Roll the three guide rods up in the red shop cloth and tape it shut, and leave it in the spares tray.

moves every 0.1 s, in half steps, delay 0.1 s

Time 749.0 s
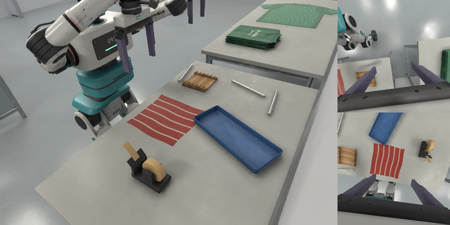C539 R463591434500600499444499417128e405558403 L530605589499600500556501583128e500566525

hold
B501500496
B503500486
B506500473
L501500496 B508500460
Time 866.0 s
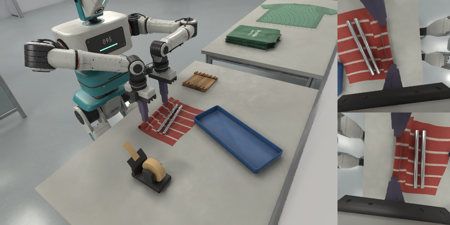C539 R458661434501600499581498441000e393568409 L480661468501600498420502559000e514598534

R509494493 L505494495
R509498491502500502500 L509494493
R509502491 L509498491
R507504493 L507502493500502502500
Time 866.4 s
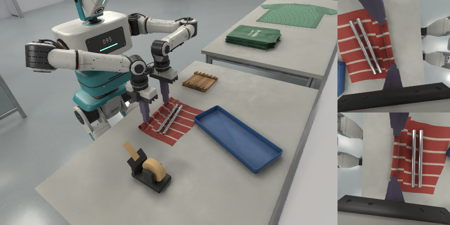C539 R460660432501600500580499441000e393569409 L481660467501600498420502559000e514598534

R505504495 L503504496
R502504500 L502504498500500500500
hold
hold
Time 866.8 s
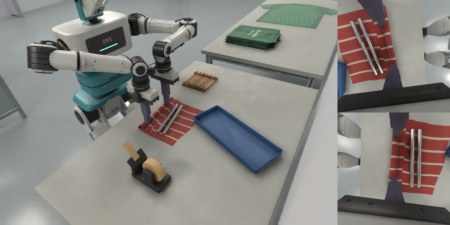C539 R461661432501600500580500441000e394569409 L482661466500600498420501560000e514598534

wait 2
R500502500 L500502500
hold
R500504500 L500504500
R498504500 L500504502
L498504502
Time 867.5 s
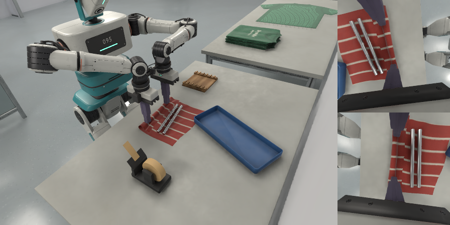C539 R461661432501600500580499441000e394570409 L482661466500600498420501560000e514598534

R496504502 L498504502
R495504505 L496504502
R493502505 L495504505
R493502505 L495504505
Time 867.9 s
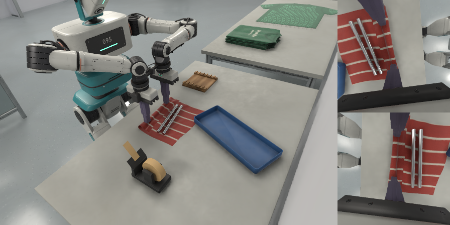C539 R460661432501600500581499441000e394569409 L481661466500600498420501560000e514598534

R493504505 L495502505
R493504505 L495502505
R493502505 L495502505
R493502505 L497504504
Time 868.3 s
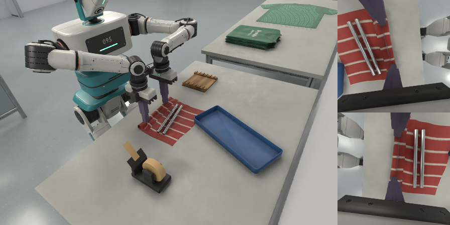C539 R459661433501600500580499441000e393569408 L480661467500600498420501560000e514598534

R493502507 L497502504
R493502507 L495502505
R493502505 L495502505
R493502505 L495502505
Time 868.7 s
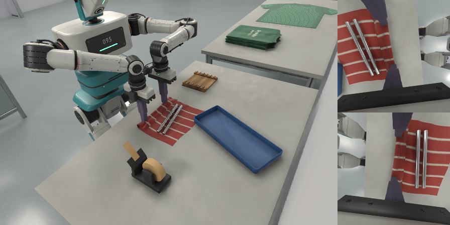C539 R457661435501600500580499441000e392568408 L479661468500600498420501560000e514598534

R495502505 L495504505
R494502503 L497502504
hold
hold
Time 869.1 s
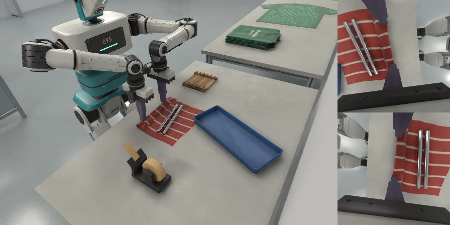C539 R456661436501600500581499441000e391568408 L478661469500600498420501560000e514598535

R500502500
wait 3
R500500500 L500500500
R500496498 L500498500
R502494498 L500494500
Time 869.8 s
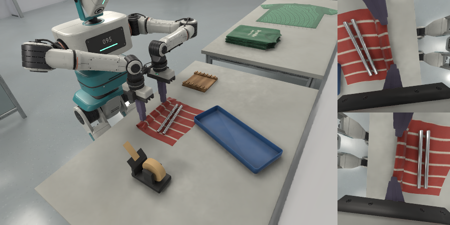C539 R456661436501600500580500441000e391568408 L478661469500600498420501560000e514598535

R505494495 L502492498
R507496495 L503494496
R511498493498500500500 L507498493
R511500493 L509500493500498500500
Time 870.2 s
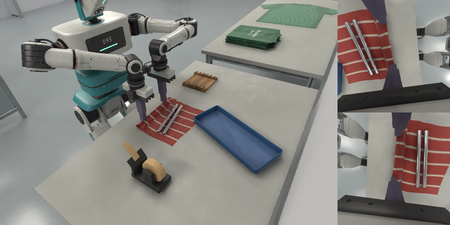C539 R456660435501600500580500441000e391568408 L478660469500600498420501560000e514598534

R509502493 L507502495
R505502495 L503502496
hold
hold
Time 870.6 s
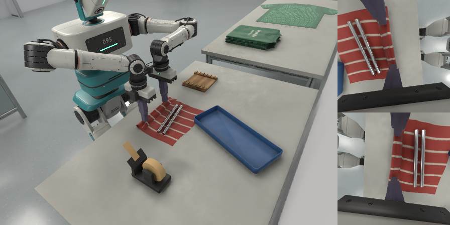C539 R458660433500600499580499441000e392568409 L480660468500600498419501559000e514598534

hold
R500502500 L500502500
R500504500 L500504500
L500504500
hold
